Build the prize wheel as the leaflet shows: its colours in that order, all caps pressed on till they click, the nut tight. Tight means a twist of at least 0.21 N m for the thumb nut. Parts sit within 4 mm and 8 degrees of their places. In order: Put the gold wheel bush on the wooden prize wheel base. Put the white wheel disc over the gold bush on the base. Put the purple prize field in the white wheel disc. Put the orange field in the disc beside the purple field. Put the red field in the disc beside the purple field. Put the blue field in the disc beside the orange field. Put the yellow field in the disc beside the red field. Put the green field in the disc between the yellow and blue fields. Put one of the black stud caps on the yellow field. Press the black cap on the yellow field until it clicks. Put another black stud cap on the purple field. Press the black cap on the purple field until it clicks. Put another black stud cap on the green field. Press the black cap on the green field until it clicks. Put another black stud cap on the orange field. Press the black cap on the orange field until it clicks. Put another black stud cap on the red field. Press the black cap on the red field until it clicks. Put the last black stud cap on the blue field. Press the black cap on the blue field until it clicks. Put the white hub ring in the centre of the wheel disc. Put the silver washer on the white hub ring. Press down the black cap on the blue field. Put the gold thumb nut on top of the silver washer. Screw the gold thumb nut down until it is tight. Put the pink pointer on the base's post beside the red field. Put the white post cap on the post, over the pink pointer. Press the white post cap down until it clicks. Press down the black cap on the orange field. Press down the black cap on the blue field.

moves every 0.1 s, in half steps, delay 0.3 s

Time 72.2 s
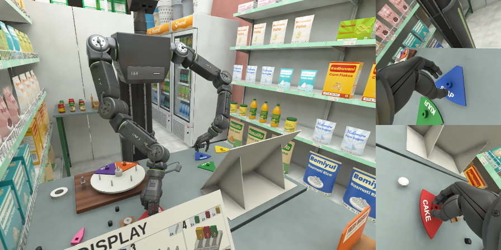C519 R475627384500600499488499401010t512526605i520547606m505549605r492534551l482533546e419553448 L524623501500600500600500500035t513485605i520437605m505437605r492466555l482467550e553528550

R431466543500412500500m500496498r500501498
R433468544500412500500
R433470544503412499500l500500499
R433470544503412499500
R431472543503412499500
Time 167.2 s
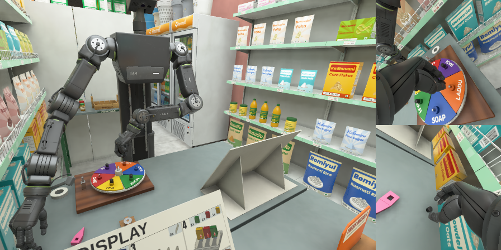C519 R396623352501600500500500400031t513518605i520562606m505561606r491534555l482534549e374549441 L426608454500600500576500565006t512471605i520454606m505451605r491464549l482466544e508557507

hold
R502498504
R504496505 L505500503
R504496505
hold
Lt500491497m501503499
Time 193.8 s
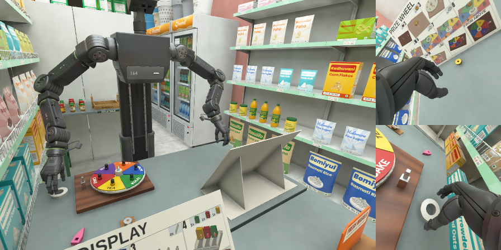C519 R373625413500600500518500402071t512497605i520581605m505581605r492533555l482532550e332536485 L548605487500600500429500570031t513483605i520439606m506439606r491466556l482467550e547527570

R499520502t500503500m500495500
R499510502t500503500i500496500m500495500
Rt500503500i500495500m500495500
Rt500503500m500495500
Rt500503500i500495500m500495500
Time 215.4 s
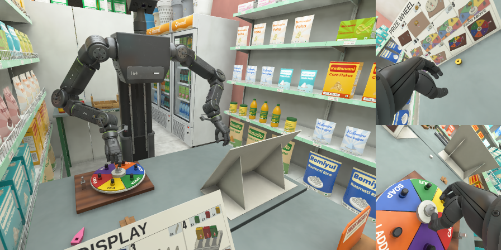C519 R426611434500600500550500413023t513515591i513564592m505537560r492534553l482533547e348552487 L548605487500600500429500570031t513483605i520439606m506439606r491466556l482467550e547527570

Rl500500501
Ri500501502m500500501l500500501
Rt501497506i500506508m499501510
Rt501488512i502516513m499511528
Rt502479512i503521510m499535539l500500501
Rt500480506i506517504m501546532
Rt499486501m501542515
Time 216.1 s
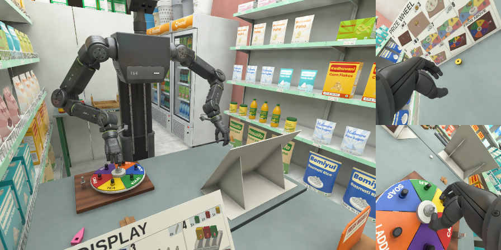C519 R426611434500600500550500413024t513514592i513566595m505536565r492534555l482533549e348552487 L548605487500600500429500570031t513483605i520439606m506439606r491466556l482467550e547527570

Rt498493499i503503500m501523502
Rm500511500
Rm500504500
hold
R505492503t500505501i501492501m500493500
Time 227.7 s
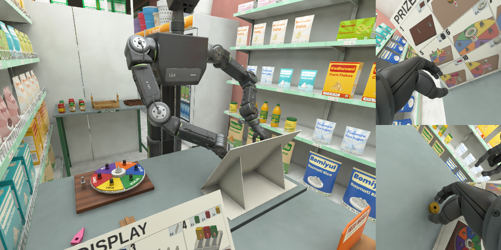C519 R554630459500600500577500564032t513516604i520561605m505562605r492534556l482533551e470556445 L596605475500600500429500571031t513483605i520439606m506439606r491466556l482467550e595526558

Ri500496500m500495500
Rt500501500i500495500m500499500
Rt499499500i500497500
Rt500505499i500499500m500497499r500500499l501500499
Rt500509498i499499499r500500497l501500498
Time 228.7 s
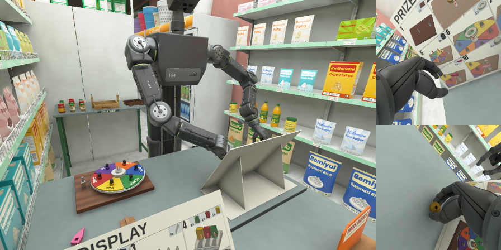C519 R554631459500600500577500564023t513520604i520556605m505555606r492534554l483533549e471555445 L596605475500600500429500571031t513483605i520439606m506439606r491466556l482467550e595526558

R397456482500476500500t500507499i500497500r500500498l500501498
R368466477500472500500m500496498
R355472474502470501500t500508498i500496499m500495498r500501498
R353474475502470501500l500501499
R353476475502468501500l500501499
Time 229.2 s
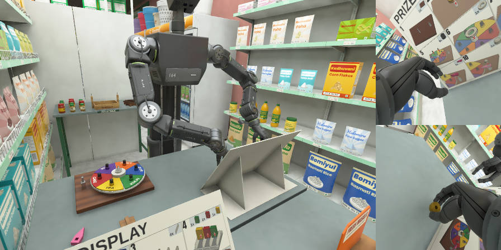C519 R543622457500600499570500571022t513520604i520555605m505555606r492534551l482533546e461554436 L596605475500600500429500571031t513483605i520439606m506439606r491466556l482467550e595526558

R353476475502468501500r499501499
R350476476501468503500
R350474476501468503500e392448470
R351474474502468501500
R351476474502468501500
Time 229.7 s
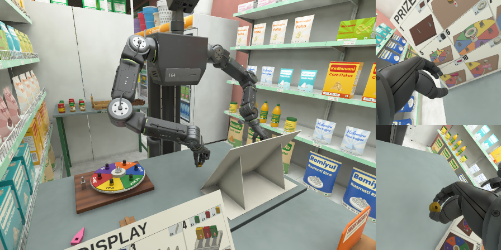C519 R514617451501600499553500585022t513520604i520555605m505555605r492535549l482535544e436550427 L596605475500600500429500571031t513483605i520439606m506439606r491466556l482467550e595526558

R351476474502468501500
R351476474502468501500
R351476474501468503500
R351476474501468503500
R351476474501468503500
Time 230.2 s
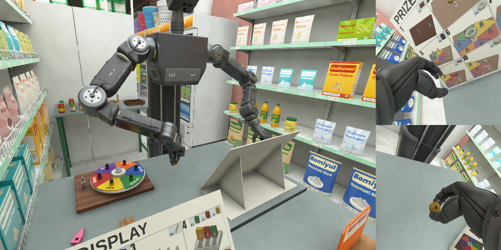C519 R484612446501600499534500594022t513520604i520555605m505555605r491536549l482535544e414539423 L596605475500600500429500571031t513483605i520439606m506439606r491466556l482467550e595526558

R351476474502468501500
R353474475502468501500
R351476474502468501500
R354476476502468501500
R370478478500472500500
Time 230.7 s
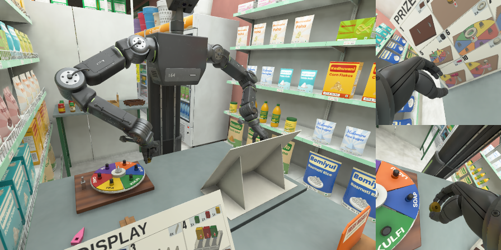C519 R455607440501600500512500599022t513520604i520555605m505555605r491536549l482535544e396524425 L596605475500600500429500571031t513483605i520439606m506439606r491466556l482467550e595526558

R390480483499476502500
R428486489499484502500
R462492494
hold
hold
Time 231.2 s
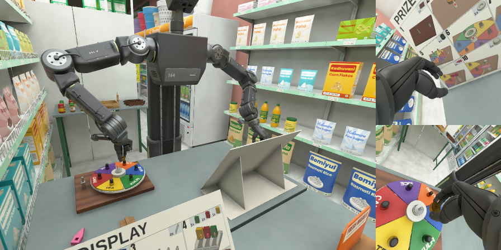C519 R429603436501600500493500600022t513520604i520555605m505555605r491536549l482535544e384509429 L596605475500600500429500571031t513483605i520439606m506439606r491466556l482467550e595526558

hold
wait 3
R500500504
hold
hold
hold
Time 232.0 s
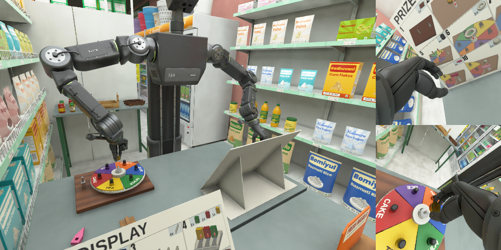C519 R426602435500600500490500600022t513520604i520555605m505555605r491536549l482535544e382507430 L596605475500600500429500571031t513483605i520439606m506439606r491466556l482467550e595526558

hold
R499498502
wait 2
R499512502
R499524502
R497534501
R498534499
R498528499
R499520502
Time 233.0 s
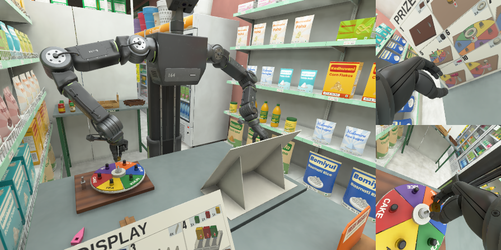C519 R426604435500600500490500600022t513520604i520555605m505555605r491536549l482535544e383508430 L596605475500600500429500571031t513483605i520439606m506439606r491466556l482467550e595526558

R499516502
R499516502t501508499r500500499l500500499
hold
hold
hold
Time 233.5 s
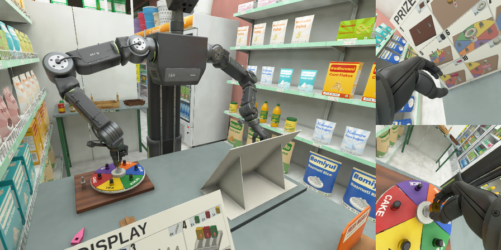C519 R425610435500600500490500600022t513520604i520555605m505555605r491536549l482535544e385512430 L596605475500600500429500571031t513483605i520439606m506439606r491466556l482467550e595526558

hold
hold
R502498501
R501492503t498508498
R502494504
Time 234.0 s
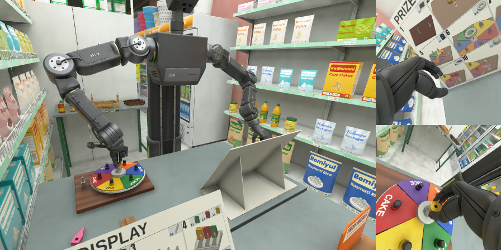C519 R425611435500600500490500600022t515520604i520555605m505554605r491535548l482535543e385513430 L596605475500600500429500571031t513483605i520439606m506439606r491466556l482467550e595526558

R501496505
R500500504
R497500505
R495500501
R496500500
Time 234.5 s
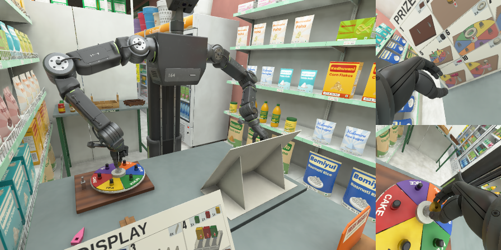C519 R426610435500600500490500600022t513520604i520555605m505555605r491535548l482535543e385512430 L596605475500600500429500571031t513483605i520439606m506439606r491466556l482467550e595526558

R498500496
hold
R501500498
R503500499
R503500502
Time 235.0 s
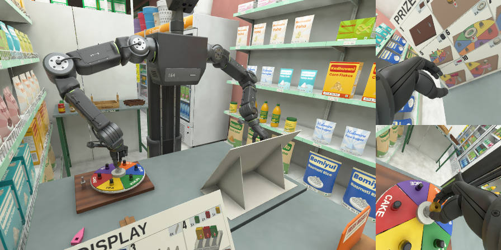C519 R425610435500600500490500600022t513520604i520555605m505555605r491535548l482535543e385512430 L596605475500600500429500571031t513483605i520439606m506439606r491466556l482467550e595526558

R504500505
R501500505
hold
R498502503
R496504502
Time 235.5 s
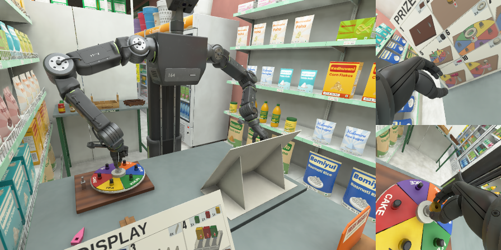C519 R426610435500600500490500600022t513520604i520555605m505555605r491535548l482535543e385513429 L596605475500600500429500571031t513483605i520439606m506439606r491466556l482467550e595526558

R497504501
hold
hold
hold
R499506502
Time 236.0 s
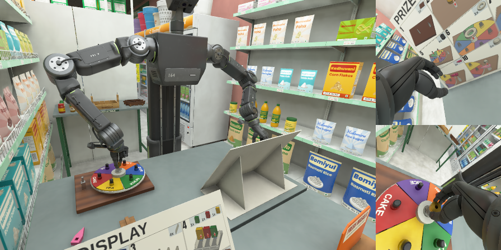C519 R426611435500600500490500600022t513520604i520555605m505555605r491535548l482535543e385513430 L596605475500600500429500571031t513483605i520439606m506439606r491466556l482467550e595526558

R499512502t501508499i500498500
R499512502
hold
hold
hold
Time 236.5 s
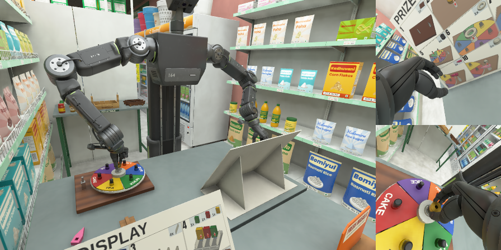C519 R426612435500600500490500600022t513520604i520555605m505555605r491535548l482535543e385514429 L596605475500600500429500571031t513483605i520439606m506439606r491466556l482467550e595526558

hold
hold
Re495506509
Re492514518
R498500503e489522526
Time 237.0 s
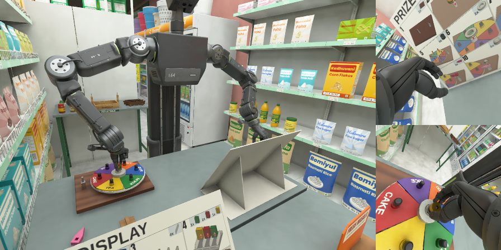C519 R426613435500600500490500600022t513520605i520554605m505555605r491535548l482535543e386514429 L596605475500600500429500571031t513483605i520439606m506439606r491466556l482467550e595526558

Re487524530
Re487528534
Re487530539
Re489534542
Re491538548
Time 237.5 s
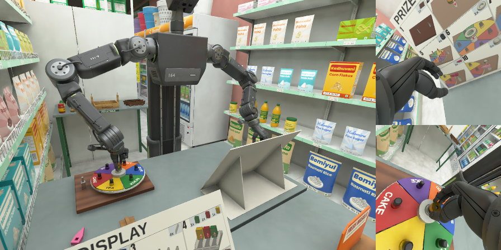C519 R426613435500600500490500600022t513520605i520554605m505555606r491535548l482535543e384517433 L596605475500600500429500571031t513483605i520439606m506439606r491466556l482467550e595526558

R498500503500510500500t502508498i499498499e489528542
R498500503500552500500
R500500504500594500500
R501498503500628500500
R501498503500642500500
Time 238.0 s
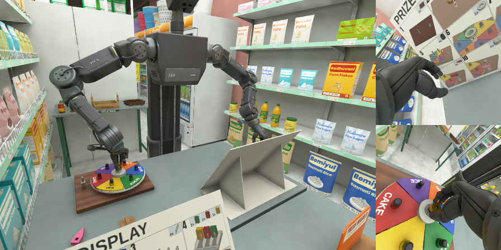C519 R426613435500600500493500600022t513520605i520554605m505555605r491535548l482535543e382523441 L596605475500600500429500571031t513483605i520439606m506439606r491466556l482467550e595526558

R502498501500648500500
R503498499500650500500
R503498499500650500500
R501498498500642500500
R497500501499612502500t502510498m500497499
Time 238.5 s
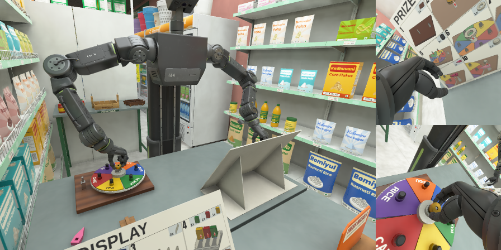C519 R426613435500600500573500568022t513519605i520554605m505554605r491535548l482535543e375513445 L596605475500600500429500571031t513483605i520439606m506439606r491466556l482467550e595526558

R499498502500578500500e476512585
R499498502500554500500t502510498i500499500e480534611
R499498502500544500500e487542619
R499500502499540502500e495542608
R499500502499540502500e501534591
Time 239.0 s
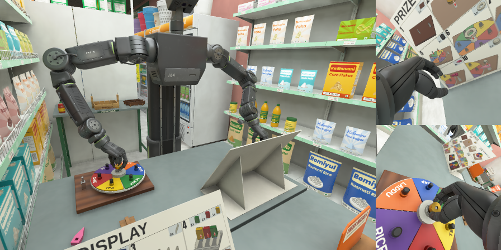C519 R427613435501600500600500495022t513520604i520554605m505555605r491535548l482535543e370507454 L596605475500600500429500571031t513483605i520439606m506439606r491466556l482467550e595526558

R500500500499540502500e504528576
R502498501500546500500t502507499m499494498e511530585
R502498501498570499500e540562650
R503498499498600499500
R500498500498626499500
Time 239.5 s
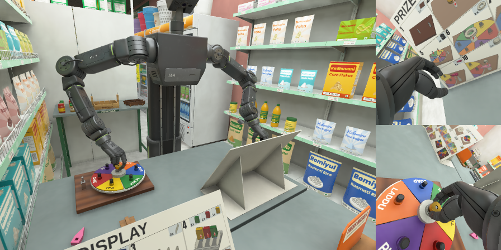C519 R426613435500600500594500467022t514521604i520555605m505556606r491535548l482535543e369514474 L596605475500600500429500571031t513483605i520439606m506439606r491466556l482467550e595526558

R498498499499640502500
R498500499501648503500t500509498m500496498e781626681
R500500500501640503500e764592615
R500500500502600501500t498508498i499497499e655546555
R501500498500556500500e534506513
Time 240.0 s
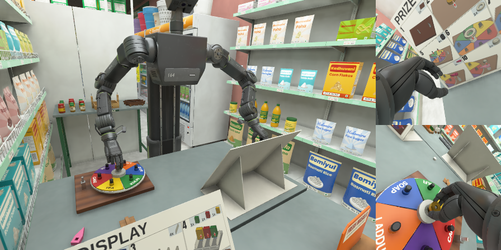C519 R426613434501600500548499412022t515521605i520555605m504555606r491535548l482535543e390533513 L595604476500600500429500571031t513483605i520439606m506439606r491466556l482467550e595526558

Re441482487
Re398468469
Re384462456
Re382460444
Re383458430
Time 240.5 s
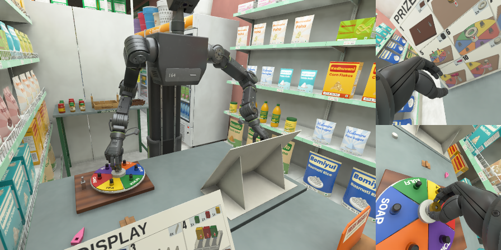C519 R426613434500600501495501400022t513521605i520555605m505555605r491535548l482535543e415543526 L596605475500600500429500571031t513483605i520439606m506439606r491466556l482467550e595526558

Re387456416
R500500500500516500500e423472433
R498500499500558500500e512522486
R498498499500584500500e567554520
R500498500500572500500
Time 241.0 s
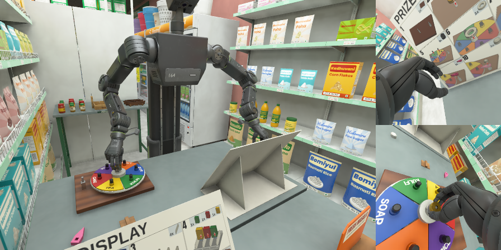C519 R426613434500600500494500400022t513521605i520555605m505555605r491535548l482535543e393535515 L596605476500600500429500571031t513483605i520439606m506439606r491466556l482467550e595526558

hold
hold
hold
hold
R498500503500498500500t500507499i500498500
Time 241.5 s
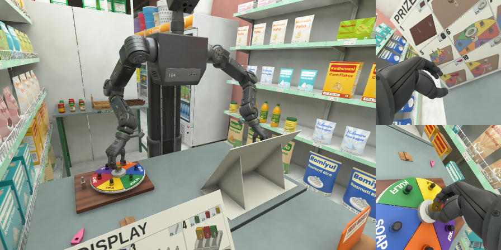C519 R426613434500600500456500410022t513521604i520555605m505555605r491535548l482535543e398541515 L596605476500600500429500571031t513483605i520439606m506439606r491466556l482467550e595526558

R497500505500488500500t500503500i500499500m500498500
R498500503500448500500t500499500i500501500m500501500e427452470
R496500502500406500500t500498500m500501500
R496500502501374498500t499498500i500501500m500502500
R498500503503362499500t499498500i500502500m500503500
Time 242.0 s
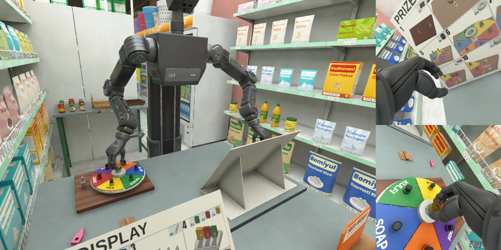C519 R426613434500600500458500409022t513521605i520556605m505556606r491535548l482535543e399541515 L596605475500600500429500571031t513483605i520439606m506439606r491466556l482467550e595526558

R500502504504374498500t499496500i500505500m500505500e415416400
R501502505504392498500t500495500i500508500m500507500r500500501l501498502e461454448
R501498503501408498500i500507500r500499505l500499502e483478477
R501494498498414496500i500504500m501503500l500499505e485484466
R500494496498414496500i500501500e478480441
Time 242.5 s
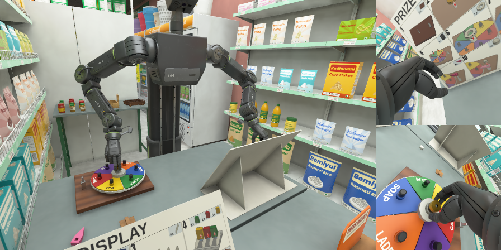C519 R426613435499600501531501405029t513517605i520560605m505559606r491535548l482535543e375523497 L595604475500600500429500571031t513483605i520439606m506439606r491466556l482467550e595526558

R500496493498412496500i500499500r500500502e474472418
R498498492498408496500r500500502l501499502e476470398
R499498495499392497500l501500501
R502498497499374497500t500501500
R504496498499360497500r500500501l500500501
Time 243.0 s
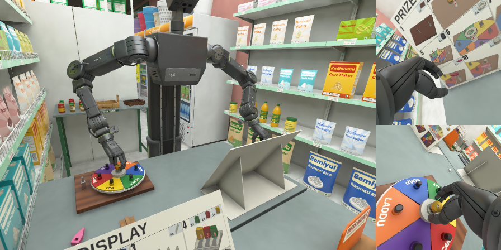C519 R426613435499600501585502448039t513513605i520565605m505564606r491534553l481533549e372519488 L596605476500600499429500571031t513483605i520439606m506439606r491466556l482467550e595526558

R503494499500354496500
R501494498501352498500
R498496499503352499500
R497496498502352501500
R495496497502352501500e545524406
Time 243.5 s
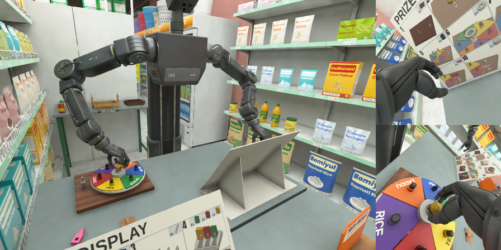C519 R426613435500600499594500534038t513514605i520565605m505564606r491534555l482533550e371518467 L596605475500600500429500571031t513483605i520439606m506439606r491466556l482467550e595526558

R495496497501352503500e547516407
R495498497501364503500e547510414
R493496496501404503500
R495496497501446503500
R496498500
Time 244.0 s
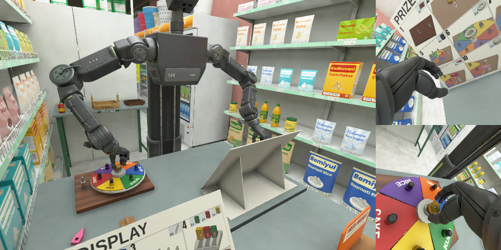C519 R427613435501600500519500598038t513514605i520565605m505564606r491534555l482533550e379523447 L596605475500600500429500571031t513483605i520439606m506439606r491466556l482467550e595526558

hold
hold
Rt500501500i500499500m500499500
R499500502500504500500t500505500i500495500m500494500
R499500502500506500500e500492493
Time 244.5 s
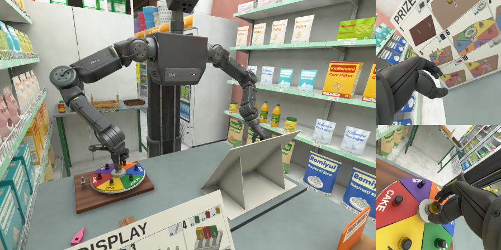C519 R426613435500600500486500599038t513514605i520565605m505564606r491534555l482533550e383524440 L596605475500600500429500571031t513483605i520439606m506439606r491466556l482467550e595526558

R499500502498508499500t500506500i500495500m500494500
R499500502498516499500t500501500i500499500m500499500
R499500502500552500500t500512497i499494499m500494498r500500499l500500499
R498498503500594500500t502525491i499487497m499487495r500500498l501500498
R498498503500624500500t503530488i498484496m499485494
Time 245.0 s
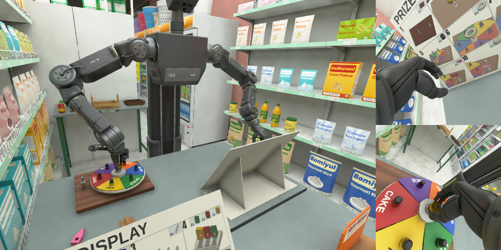C519 R426613435500600500489500599027t513519605i520559605m505558606r491534555l482533550e383523439 L596605475500600500429500571031t513483605i520439606m506439606r491466556l482467550e595526558

R498498503500640500500t504530487i498487495m499487494r500500498l501500498
R499498502501644498500t505526490i498490497m500490496r500500498l501500498
R501498503501644498500t504520494i499493498m500493498r500500498
R499498502500626500500t504515496i500496499m500496499r500500498l500500498
R499498502499606502500t503511497i500498499m500499499r500500498l500500498
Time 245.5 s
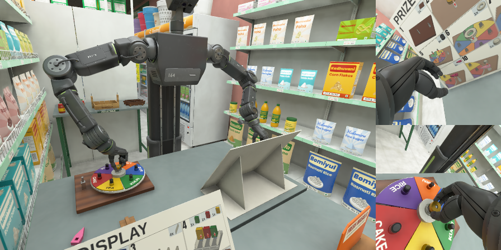C519 R426613435500600500556500583019t511522604i519555605m505554604r492534553l482533548e378514440 L596605475500600500429500571031t513483605i520439606m506439606r491466556l482467550e595526558

R499500502501590503500t503508498i500500499m500500499r500500498
R500500504501590503500t502505499i500501500m500501500r500500498l500501498
R498502503501582503500r500501499l500501499
R495500504501556503500t501510498i500498500m500498499
Rt502517496i499494499m500494498l500501500
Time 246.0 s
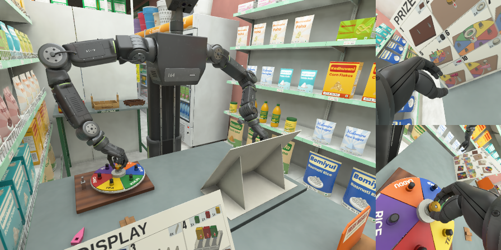C519 R426613434501600500599499517022t513521604i520556604m505555604r492534550l482533545e375503441 L595605475500600500429500571031t513483605i520439606m506439606r491466556l482467550e595526558

Rt503519494i499492498m500492497r500501499l500501499
Rt504517495i499491498
Rt504516496m500491497r500501498
Rt504514496i499492498m500492497
Rt503510498i499495499m500495499l500500499
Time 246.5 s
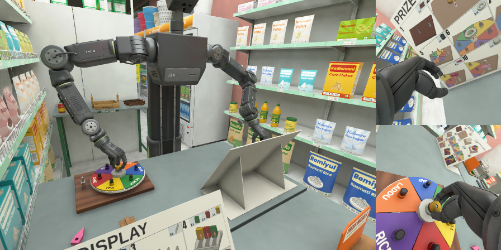C519 R426613434500600500599500487020t510523604i520556605m505555605r492535549l482535544e371504449 L596605475500600500429500571031t513483605i520439606m506439606r491466556l482467550e595526558

Rt503507498i499497499m500497499
Rt503505499
Rt503504499i500498499m500498499r500500501l500500501
Rt503506499m500497499r500499502l501500502
Rt503510498i500495499m500495498
Rt504514497i499493499m500493498r499500500l501500500
Rt504516496i499492498m500492497l500500499
Rt504514496r500501498
Rt504511497i499495498m500495498
